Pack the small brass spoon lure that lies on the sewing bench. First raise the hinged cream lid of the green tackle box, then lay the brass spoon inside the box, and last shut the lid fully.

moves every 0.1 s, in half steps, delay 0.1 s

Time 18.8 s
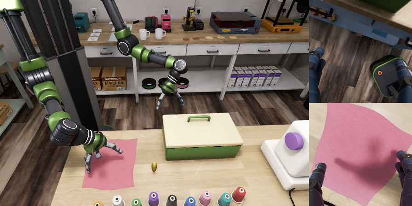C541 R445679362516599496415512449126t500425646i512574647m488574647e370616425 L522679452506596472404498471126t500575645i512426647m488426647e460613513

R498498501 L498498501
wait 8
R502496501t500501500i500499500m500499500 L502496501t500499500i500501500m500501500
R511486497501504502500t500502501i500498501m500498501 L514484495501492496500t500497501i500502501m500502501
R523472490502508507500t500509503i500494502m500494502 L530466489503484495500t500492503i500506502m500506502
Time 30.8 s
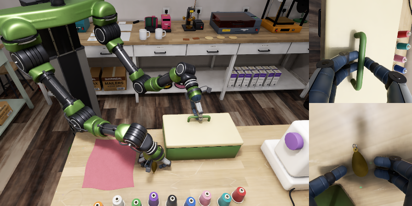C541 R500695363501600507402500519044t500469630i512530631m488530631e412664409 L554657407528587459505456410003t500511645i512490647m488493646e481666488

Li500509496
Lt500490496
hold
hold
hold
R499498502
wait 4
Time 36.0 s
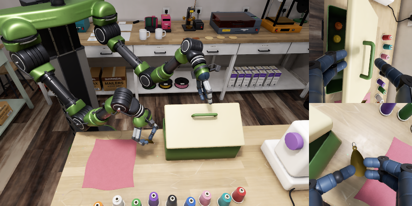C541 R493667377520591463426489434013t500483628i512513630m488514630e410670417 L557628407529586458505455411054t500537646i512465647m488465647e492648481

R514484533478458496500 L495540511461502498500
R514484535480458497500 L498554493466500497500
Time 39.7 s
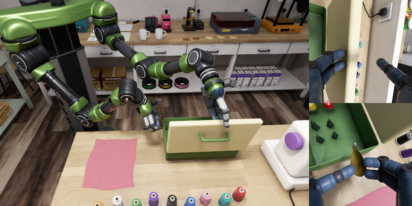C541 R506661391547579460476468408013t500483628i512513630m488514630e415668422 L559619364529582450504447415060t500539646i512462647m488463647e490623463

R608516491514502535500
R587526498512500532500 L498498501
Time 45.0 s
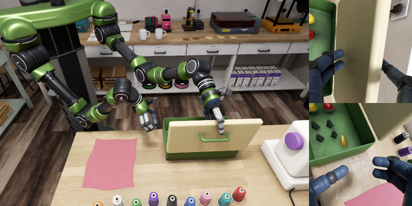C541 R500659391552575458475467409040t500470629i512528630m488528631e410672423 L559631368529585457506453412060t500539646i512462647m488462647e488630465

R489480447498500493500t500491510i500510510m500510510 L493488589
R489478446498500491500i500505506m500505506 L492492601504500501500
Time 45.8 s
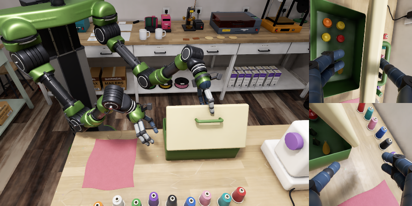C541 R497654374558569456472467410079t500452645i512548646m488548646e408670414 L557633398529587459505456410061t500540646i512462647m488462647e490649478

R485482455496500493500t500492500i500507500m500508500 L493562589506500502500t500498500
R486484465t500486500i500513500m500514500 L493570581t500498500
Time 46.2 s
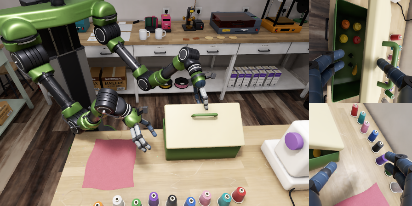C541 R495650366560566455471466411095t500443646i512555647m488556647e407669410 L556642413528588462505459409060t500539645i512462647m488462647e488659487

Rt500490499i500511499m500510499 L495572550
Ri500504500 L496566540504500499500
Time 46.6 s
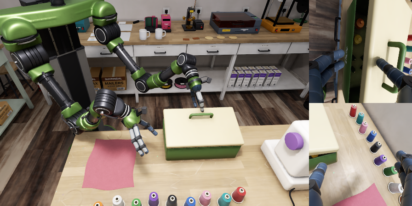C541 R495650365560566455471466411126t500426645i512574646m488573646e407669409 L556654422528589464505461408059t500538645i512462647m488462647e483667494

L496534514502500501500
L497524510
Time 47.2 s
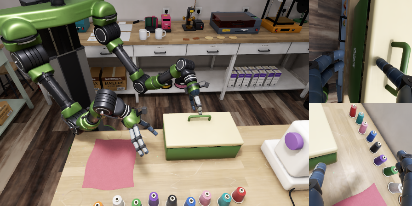C541 R495650365560566455471466411126t500425645i512574647m488574646e407669409 L556662425528589465505462408059t500538646i512462647m488462647e480671497

L498504501
L498504501
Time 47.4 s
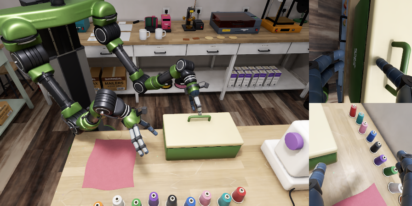C541 R495650365560566455471466411126t500425645i512574647m488574646e407669409 L556663426528589465505462408059t500538646i512462647m488462647e480672498

L498504501
L498504501t500500499
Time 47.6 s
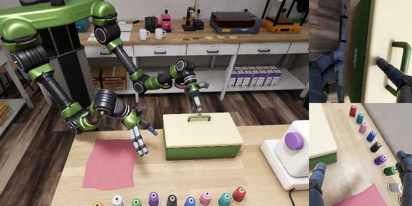C541 R495650365560566455471466411126t500425645i512574647m488574646e407669409 L556664426528589465505462408060t500539646i512462647m488462647e480672498

hold
L498502501
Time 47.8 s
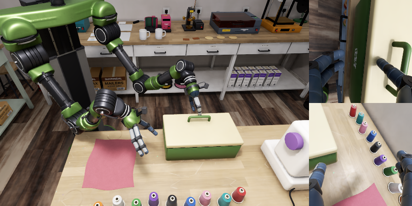C541 R495650365560566455471466411126t500425645i512574647m488574646e407669409 L556664426528589465505462408060t500539646i512462647m488462647e480672498

hold
hold
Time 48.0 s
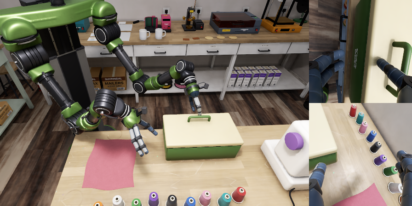C541 R495650365560566455471466411126t500425645i512574647m488574646e407669409 L556664426528589465505462408060t500539645i512462647m488462647e479672498

hold
L498500501502500501500
L499494504
L498484508
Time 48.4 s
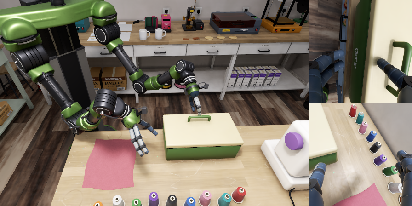C541 R495650365560566455471466411126t500425645i512574647m488574646e407669409 L556664426528589465505462408061t500540645i512462647m488462647e479672498

L496470515t500504501i500496500m500496500
L490452524
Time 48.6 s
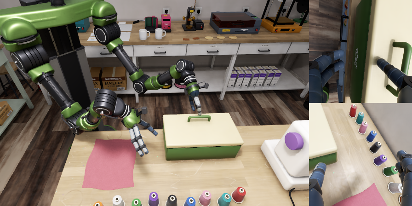C541 R495650365560566455471466411126t500425645i512574647m488574646e407669409 L556663426528590466505463407060t500539645i512462647m488462647e480672498

L480442536t500508501i500492500m500492500
L467436547t500514500i500486500m500486500
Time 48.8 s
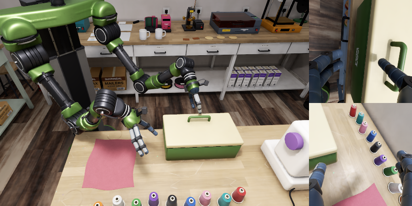C541 R495650365560566455471466411126t500425645i512574647m488574646e407669409 L555660428528590466505463407067t500543646i512459647m488459647e481671498

L455438554t500506500i500493500m500493500
L447442561t500511499i500488499m500488499
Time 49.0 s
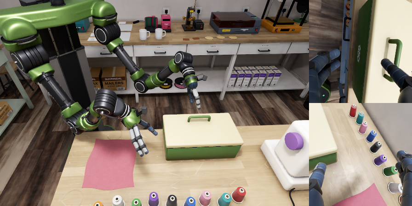C541 R495650365560566455471466411126t500425645i512574647m488574646e407669409 L552654432528589465505463407082t500551646i512451647m488451647e482671498

L450452557t500506499i500493499m500493499
L457462547t500514500i500486500m500486500
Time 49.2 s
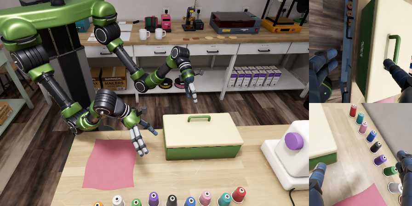C541 R495650365560566455471466411126t500425646i512574647m488574646e407669409 L548650437528589465505462407091t500555646i512447647m488447647e482671500

L469474533t500519500i500482500m500481500
Lt500515500m500485500
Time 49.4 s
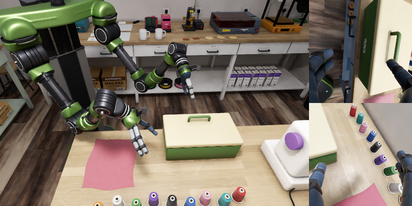C541 R495650365560566455471466411126t500425646i512574647m488574646e407669409 L545647441528589465505462407106t500562646i512439647m488439647e482672501

Lt500509500i500491500m500491500
L495496503t500503500i500497500
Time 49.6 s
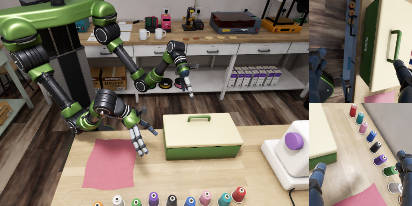C541 R495650365560566455471466411126t500425646i512574647m488574646e407669409 L544646443528590465505463407126t500574646i512428647m488428647e482672501

Lt500501500
hold
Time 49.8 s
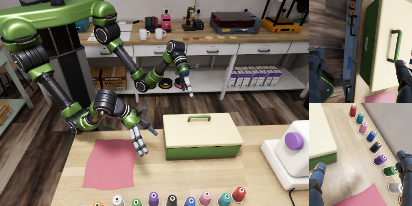C541 R495650365560566455471466411126t500425645i512574647m488574646e407669409 L543646443528590466505463407126t500575646i512426647m488426647e482672502

hold
hold
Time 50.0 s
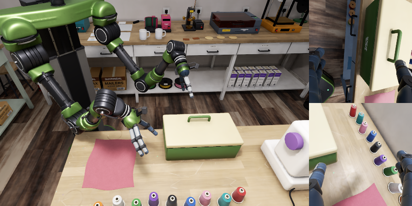C541 R495650365560566455471466411126t500425646i512574647m488574646e407669409 L543646443528590466505463407126t500575646i512426647m488426647e482672501

hold
hold
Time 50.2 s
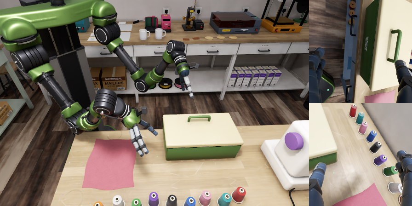C541 R495650365560566455471466411126t500425646i512574647m488574646e407669409 L543646443528590466505463407126t500575646i512426647m488426647e482672501

hold
hold
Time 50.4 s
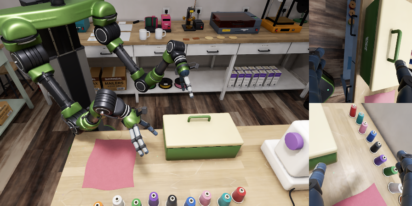C541 R495650365560566455471466411126t500425645i512574647m488574646e407669409 L543646443528590466505463407126t500575646i512426647m488426647e482672501

hold
hold
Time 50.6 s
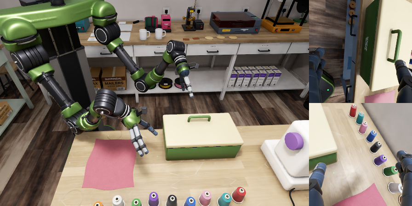C541 R495650365560566455471466411126t500425646i512574647m488574646e407669409 L543646443528590466505463407126t500575646i512426647m488426647e482672501

done
